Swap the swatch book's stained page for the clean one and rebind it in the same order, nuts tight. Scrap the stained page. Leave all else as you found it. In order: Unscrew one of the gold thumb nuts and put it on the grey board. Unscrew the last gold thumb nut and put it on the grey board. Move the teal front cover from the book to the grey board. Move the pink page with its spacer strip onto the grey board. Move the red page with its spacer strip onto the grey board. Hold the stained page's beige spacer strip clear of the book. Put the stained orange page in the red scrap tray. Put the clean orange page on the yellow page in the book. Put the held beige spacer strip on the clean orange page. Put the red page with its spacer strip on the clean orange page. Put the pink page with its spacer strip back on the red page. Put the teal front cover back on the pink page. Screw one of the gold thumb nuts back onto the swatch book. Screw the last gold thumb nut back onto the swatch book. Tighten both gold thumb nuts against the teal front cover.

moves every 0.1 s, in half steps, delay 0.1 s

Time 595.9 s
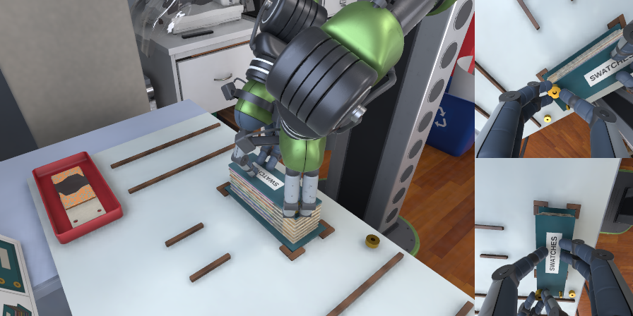C537 R510585365500600500569500572016t500483644i512516646m488516646e534495457 L522585341500600501507499600010t500517644i512488646m488492645e579495377

Lt500505501m500489501
Lt500500501i500496501
hold
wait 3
L501498501499464501500
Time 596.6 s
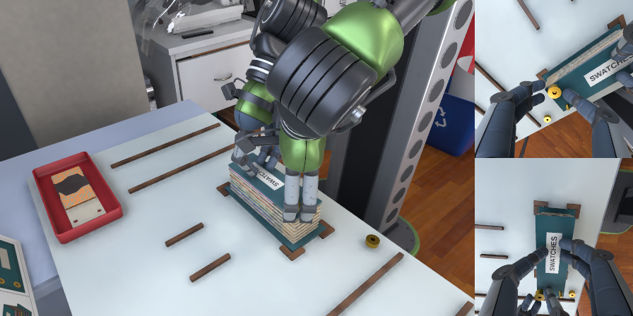C537 R510585365500600500569500572016t500483645i512516646m488516646e534495457 L522585341500600501507499600026t500522645i512479647m488479646e579495377

L501498501497428500500
L501498501499402499500
L500498503500396500500
L500498503500394503500
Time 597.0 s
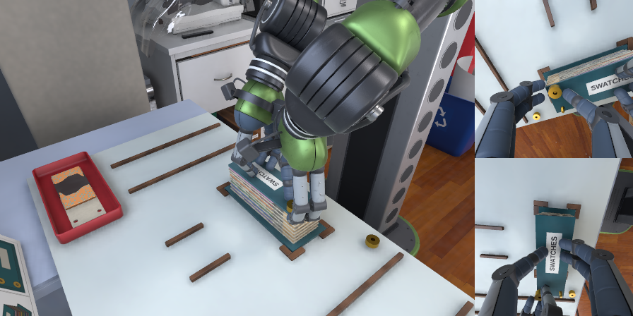C537 R510585365500600500569500572016t500483645i512516646m488516646e534495457 L522585341500600500473500596026t500522645i512479647m488479646e584497381

L500498503500394503500
L501498501499394501500
L501498501499394501500
L500500503499396501500
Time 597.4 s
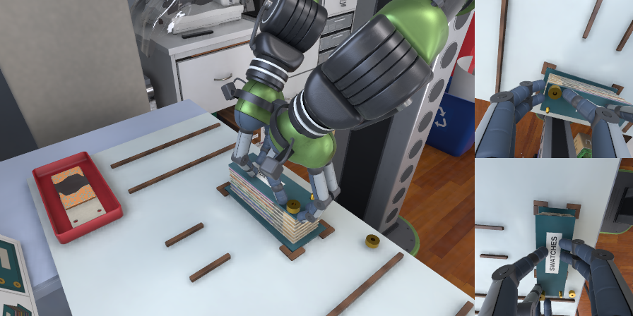C537 R510585365500600500569500572016t500483645i512516646m488516646e534495457 L522585341500600500420500560026t500522645i512479647m488479646e592500389

L500500503499396501500
L500500503499396501500
L500498503499400501500
L499498504499430501500
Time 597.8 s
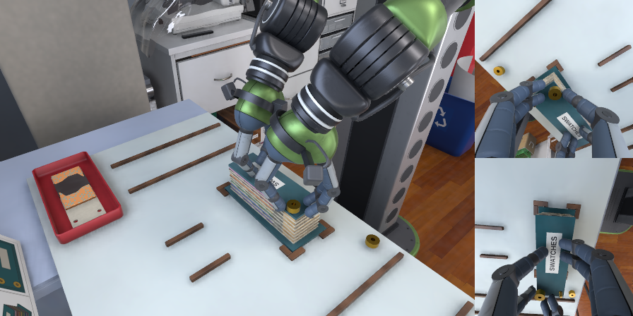C537 R510585365500600500569500572016t500483645i512516646m488516646e534495457 L522585341500600500400500499026t500522645i512479647m488479646e599501397

L499498504
hold
hold
hold
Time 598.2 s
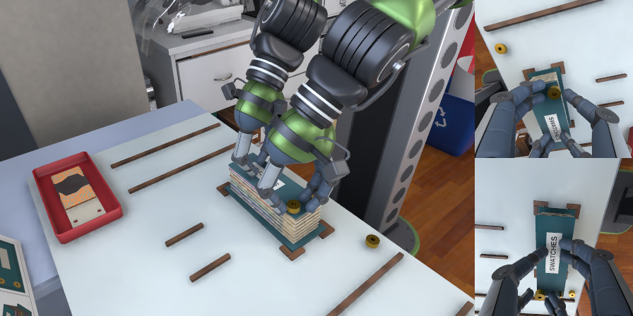C537 R510585365500600500569500572016t500483645i512516646m488516646e534495457 L522585341500600500405500469026t500522645i512479647m488479646e602501399

Lt500496500i500505500m500503501
Lt500495500m500504501
Lt500495500i500505500m500504500
Lt500499500i500506500m500506500
Lt500501500i500505500m500506500
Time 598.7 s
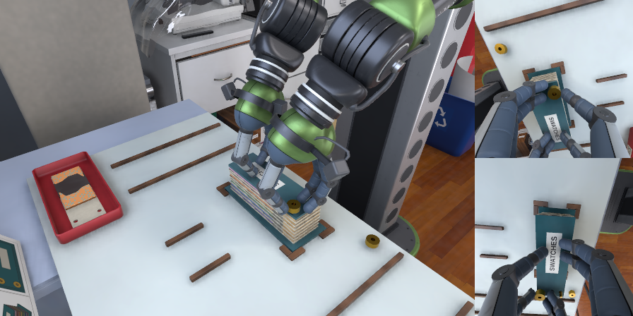C537 R510585365500600500569500572016t500483645i512516646m488516646e534495457 L522585341500600500405500469019t500519646i512483647m488482647e602501399

Li500506500m500505500
Li500506500m500506500
Li500506500m500506500
Lt500498499i500502499m500501499
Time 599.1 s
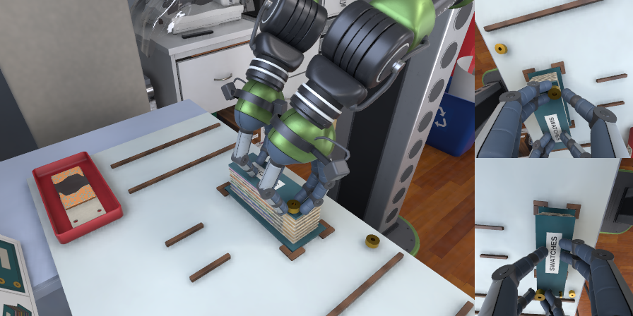C537 R510585365500600500569500572016t500483645i512516646m488516646e534495457 L522585341500600500405500469015t500520646i512489647m488488647e602501399

Lt500492497i500505497m500505497
Lt500486495i500509495m500509495
Lt500484494i500512495m500512495
L500498500500504500500t500486495
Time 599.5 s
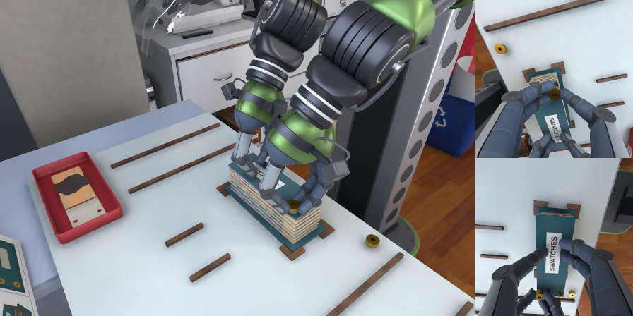C537 R510585365500600500569500572016t500483644i512516646m488516646e534495457 L522585341500600500405500469009t500517645i512492646m488490646e602501399

L501498501500530500500i500510496
L501498501500560500500i500508496
L500496503500582500500i500507497m500512495
L500496503500590500500
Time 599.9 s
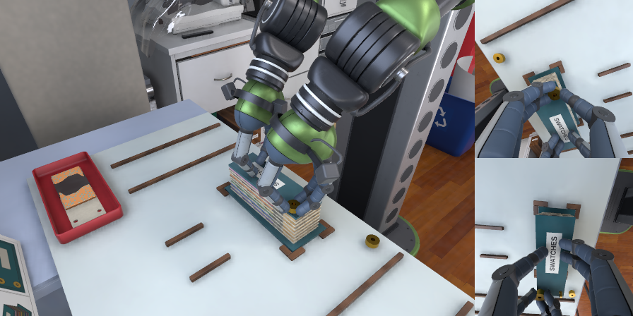C537 R510585365500600500569500572016t500483644i512516646m488516646e534495457 L522585341500600500400500491007t500517645i512494645m488490646e601501398

L500498503501592501500
L500498503501592501500
L504500501500590500500t500489496i500508496m500510496
L506502500499590499500
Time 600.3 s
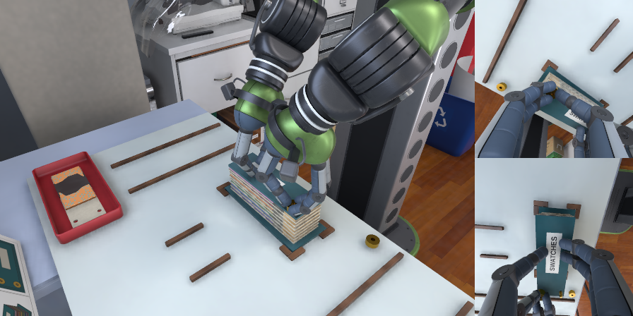C537 R510585365500600499569500572017t500483645i512516646m488516646e534495457 L521584341499600500411499545000t500509641i512496645m488491646e595500392

L506502500500590497500
L504504499500590497500
L504504499500590497500
L503504500500590497500
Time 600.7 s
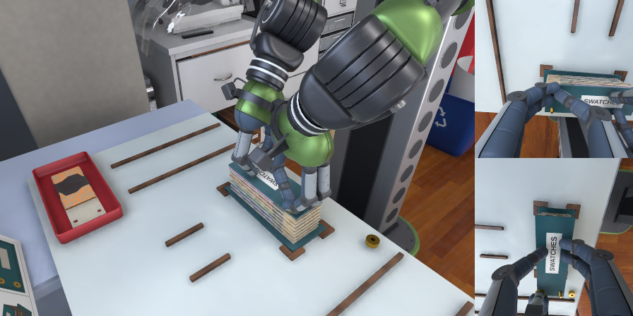C537 R510585365500600499569501572017t500483645i512516646m488516646e534495457 L521584341499600500448499585000t500509642i512500643m488494645e589499385

L503504500500590497500t500493498
L504506499500586497500
L503506497499560499500m500509496
L503506497499530499500
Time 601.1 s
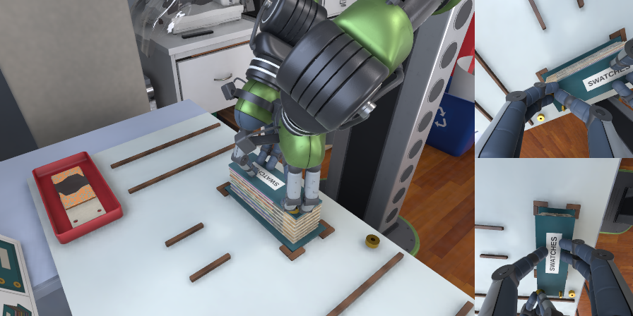C537 R510585365500600499569500572017t500483645i512516646m488516646e534495457 L521584342499600501499499600000t500509642i512499643m488493645e581496379

hold
hold
L503506500499500499500
L500500500500500500500
hold
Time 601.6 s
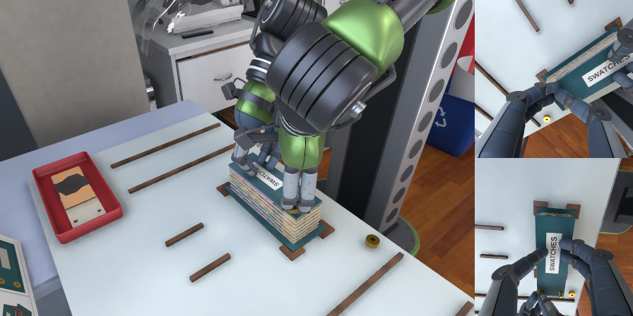C537 R510585365500600500569500572017t500483645i512516646m488516646e534495457 L521584341499600501507499600000t500509642i512499643m488494645e579495378

hold
hold
L501498501500500500500
hold
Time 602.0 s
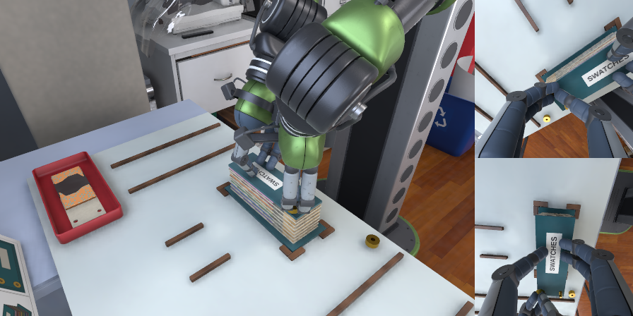C537 R510585365500600500569500572017t500483645i512516646m488516646e534495457 L521584341499600502507498600000t500509642i512500643m488494645e579495378

Lt500492497i500504499m500509497
hold
hold
Rt500501500m500500501 Lt500497499i500498501m500503499
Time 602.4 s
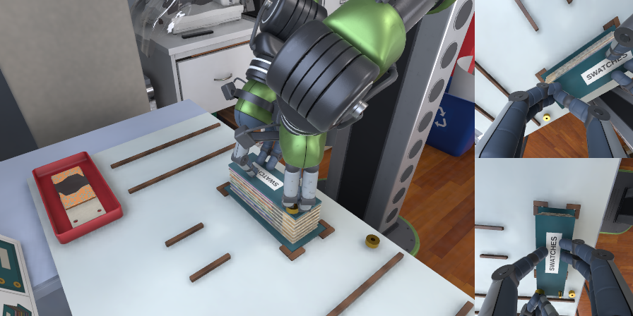C537 R510585365500600500569500572017t500482645i512516646m488517646e534495457 L522583342499600503507497600000t500507642i512504642m488498644e579495378

Ri500500501m500499500 L496502496t500506502i500487503m500490502
Lt500516504i500477504m500479504
Lt500517504i500476504m500477504
Ri500501500m500501500 Lt500512503i500481503m500481503
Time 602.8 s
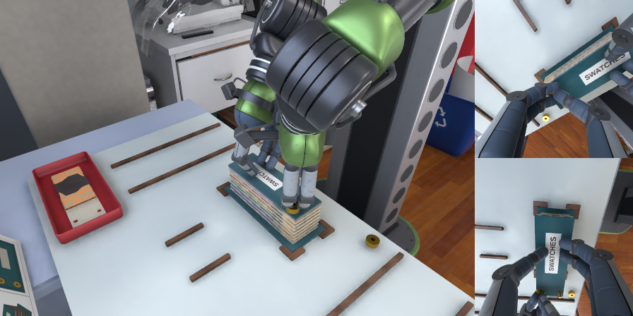C537 R510585365500600500569500572016t500483645i512516646m488516646e534495457 L521583342499600502507498600000t500511643i512496643m488496643e579495378

Rt500499500 Lm500489502
Li500496501m500496501
hold
Rt500499501 Lm500501500
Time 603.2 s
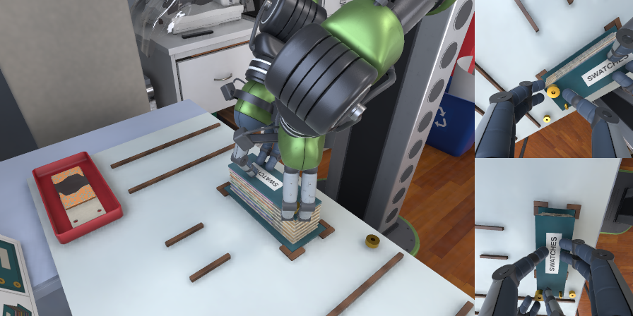C537 R510585365500600500569500572016t500483644i512516646m488516646e534495457 L521584341499600502507498600027t500522645i512478646m488478647e579495377

Rt500501500i500499500m500500501 Lm500501500
Rt500503500m500499500
Rt500502500
Rt500501500
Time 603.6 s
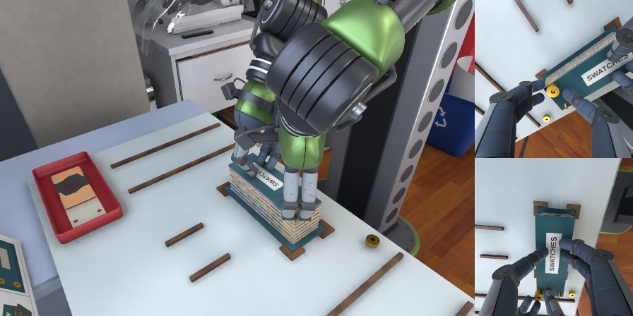C537 R510585365500600500569500572015t500484644i512516646m488516646e534495457 L521584341499600502507498600027t500522645i512478647m488478647e579495378

Rt500498501i500501501m500501501
hold
Rm500502501 L501500501497482500500
Rt500498500i500501500 L503504500496448499500
L503506500497418497500
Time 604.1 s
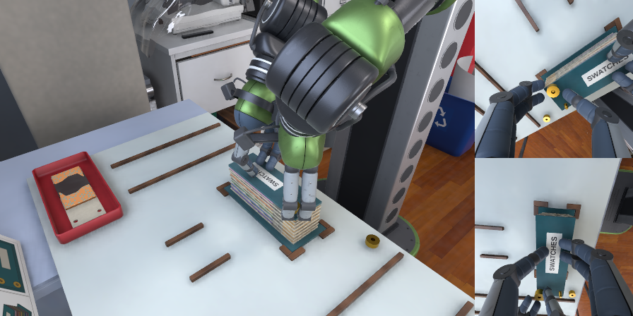C537 R510585365500600500569501572015t500484645i512516646m488516646e534495457 L521584341499600502505498600027t500522645i512478647m488478647e579495378

L503504500499400499500
L501502501500396500500
Ri500501501 L503500503500394503500
L501500501500396503500
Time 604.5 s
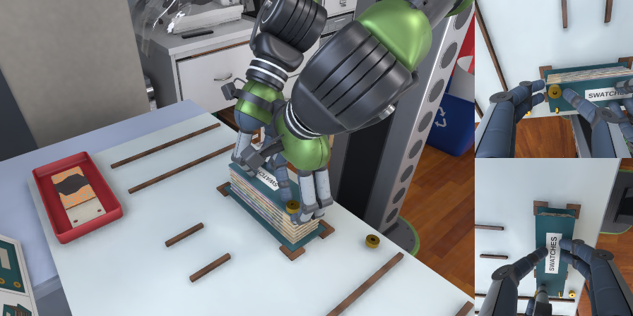C537 R510585365500600500569500572017t500482645i512516646m488517646e534495457 L522585341500600500452500587027t500522645i512478647m488478647e587498383

Rt500501500m500499500 L501500501499396501500
L501500501499396501500
Rm500501500 L500500503499394501500
Rt500499500m500501500 L500500503499394501500
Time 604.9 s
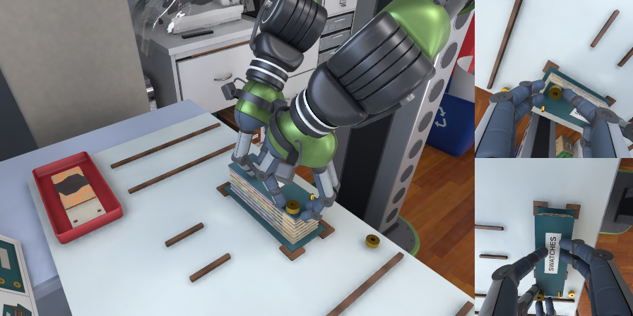C537 R510585365500600500569500572016t500483645i512516646m488516646e534495457 L522585341500600500409500540027t500522645i512478647m488478647e595500392

L500500503499394501500
L500500503499412501500
L499498501499446501500
Rt500501500i500499500m500499500
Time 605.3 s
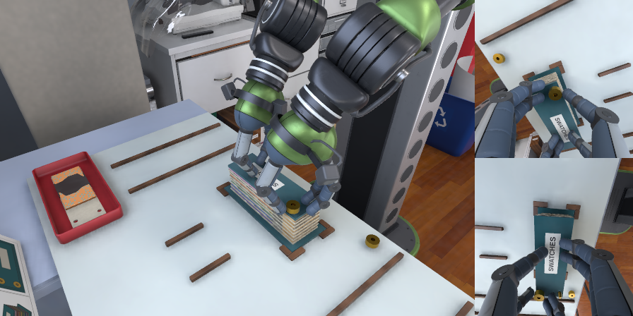C537 R510585365500600500569500572017t500482644i512516646m488516646e534495457 L522585341500600500402500478027t500522645i512478647m488478647e601501398

Rt500502500
Rt500503500
Rt500501500
hold
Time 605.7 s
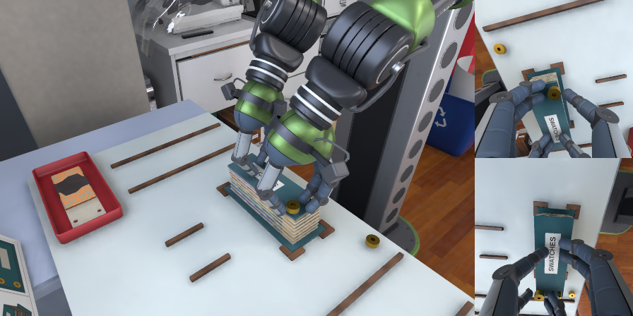C537 R510585365500600500569500572014t500485644i512515646m488515646e534495457 L522585341500600500405500469027t500522645i512478647m488478647e601501399

Rt500498501i500501501m500501501
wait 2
Rt500498500i500502500m500501500
Rm500501500
hold
Lt500496500i500504500m500504500
Rt500501500i500499500 Lt500495500i500505500m500505500
Rt500503500i500498500m500498500 Lt500495500i500505500m500505500
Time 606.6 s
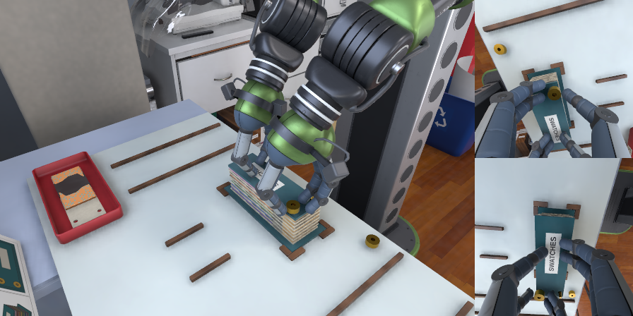C537 R510585365500600500569500572017t500482644i512517646m488516646e534495457 L522585341500600500405500469023t500521645i512480647m488480647e601501399

Rt500505499i500497500m500497500 Lt500495500i500505500m500505500
Rt500503500 Lt500495500i500505500m500505500
Rt500500499i500499500m500499500 Lt500495500i500505500m500505500
Rt500498500i500501500m500501500 Lt500494500i500505500m500506500
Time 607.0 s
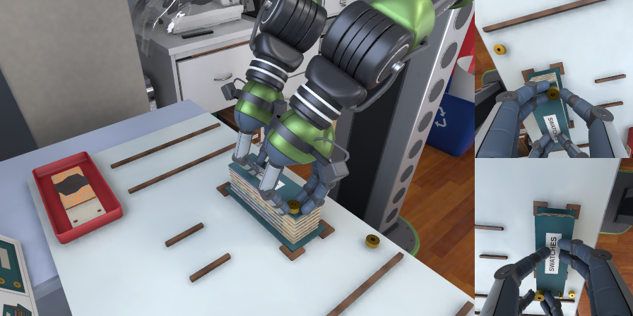C537 R510585365500600500569500572010t500487644i512514645m488514645e534495457 L521585341500600500405499469014t500516646i512486647m488485647e601501399

Rt500497501i500502501m500502501 Lt500494500i500505500m500506500
Ri500503501m500503501 Lt500493499i500506499m500507499
Rt500498501 Lt500492499i500506500m500507499
Rt500498501 Lt500494498i500506499m500507499
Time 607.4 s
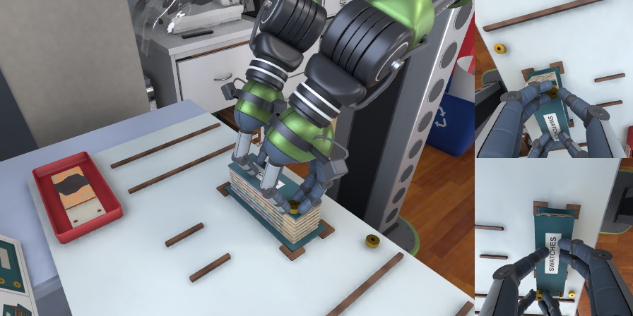C537 R510585365500600500569500572014t500484644i512515646m488515646e534495457 L521584341499600500405499469007t500513647i512490647m488489647e601501399

Ri500502501m500502501 L504506501t500496498i500502499m500503499
L506510503500504500500t500490496i500507497m500509496
L506514503501530499500t500486495i500510496m500513495
Rt500499500 L504516501500560497500t500485493i500512495m500514494
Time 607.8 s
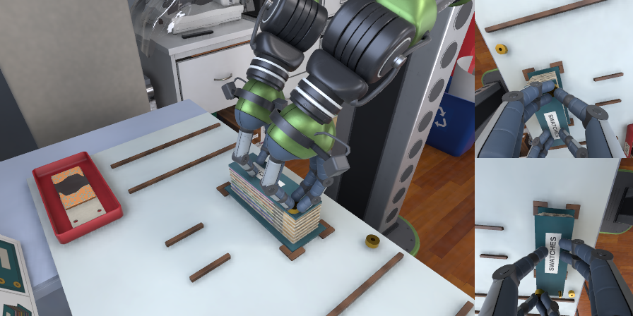C537 R510585365500600499569501572016t500483645i512516646m488516646e534495456 L522583341499600499404499471000t500508644i512493646m488492646e602501399

L503516500500582497500t500487494
L503516503501590499500m500509496
L503514503500592500500t500497499i500503499
L501510504500592500500t500499500
